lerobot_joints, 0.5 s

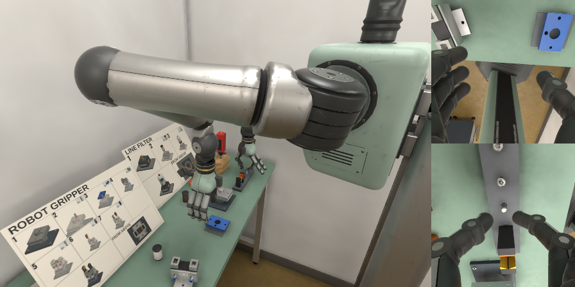R joints 60 43 -81 79 -72 -18 -74, 536 -293 76, 1 1 -100, -97 -25 -1, 20, tips 0 -20 145, 23 97 134, 0 18 147, -23 97 134. L joints 101 36 -126 128 -61 -10 -79, 381 171 195, 0 -1 -100, 26 -97 1, 76, tips 0 47 145, 23 -46 146, 0 -46 146, -23 -46 146. Torso joints 940. Base. Camera -38 609 714, 59 -68 -43, -76 -65 0
{"right_j1.pos": 60.1, "right_j2.pos": 43.3, "right_j3.pos": -81.5, "right_j4.pos": 78.8, "right_j5.pos": -72.2, "right_j6.pos": -18.4, "right_j7.pos": -73.7, "right_grip.pos": 16, "right_thumb_x.pos": 0.0, "right_thumb_y.pos": -20.1, "right_thumb_z.pos": 144.8, "right_index_x.pos": 23.0, "right_index_y.pos": 96.9, "right_index_z.pos": 134.1, "right_middle_x.pos": 0.0, "right_middle_y.pos": 18.0, "right_middle_z.pos": 146.6, "right_ring_x.pos": -23.0, "right_ring_y.pos": 97.0, "right_ring_z.pos": 134.1, "left_j1.pos": 101.2, "left_j2.pos": 35.9, "left_j3.pos": -125.5, "left_j4.pos": 127.6, "left_j5.pos": -60.9, "left_j6.pos": -10.0, "left_j7.pos": -78.9, "left_grip.pos": 60, "left_thumb_x.pos": 0.0, "left_thumb_y.pos": 47.5, "left_thumb_z.pos": 145.2, "left_index_x.pos": 23.0, "left_index_y.pos": -45.9, "left_index_z.pos": 146.5, "left_middle_x.pos": 0.0, "left_middle_y.pos": -45.9, "left_middle_z.pos": 146.5, "left_ring_x.pos": -23.0, "left_ring_y.pos": -45.9, "left_ring_z.pos": 146.5, "t1.pos": 939.5, "forward.pos": 0.0, "left.pos": 0.0, "turn_left.pos": 0.0}

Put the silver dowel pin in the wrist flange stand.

{"right_j1.pos": 59.5, "right_j2.pos": 41.0, "right_j3.pos": -82.3, "right_j4.pos": 75.4, "right_j5.pos": -71.7, "right_j6.pos": -18.3, "right_j7.pos": -74.6, "right_grip.pos": 17, "right_thumb_x.pos": 0.0, "right_thumb_y.pos": -20.6, "right_thumb_z.pos": 145.0, "right_index_x.pos": 23.0, "right_index_y.pos": 101.2, "right_index_z.pos": 130.1, "right_middle_x.pos": 0.0, "right_middle_y.pos": 18.4, "right_middle_z.pos": 146.7, "right_ring_x.pos": -23.0, "right_ring_y.pos": 101.2, "right_ring_z.pos": 130.1, "left_j1.pos": 101.3, "left_j2.pos": 36.0, "left_j3.pos": -125.5, "left_j4.pos": 127.6, "left_j5.pos": -60.9, "left_j6.pos": -10.0, "left_j7.pos": -78.9, "left_grip.pos": 60, "left_thumb_x.pos": 0.0, "left_thumb_y.pos": 47.5, "left_thumb_z.pos": 145.2, "left_index_x.pos": 23.0, "left_index_y.pos": -46.1, "left_index_z.pos": 146.9, "left_middle_x.pos": 0.0, "left_middle_y.pos": -46.0, "left_middle_z.pos": 146.9, "left_ring_x.pos": -23.0, "left_ring_y.pos": -46.0, "left_ring_z.pos": 146.9, "t1.pos": 939.5, "forward.pos": 0.1, "left.pos": 0.0, "turn_left.pos": 0.0}
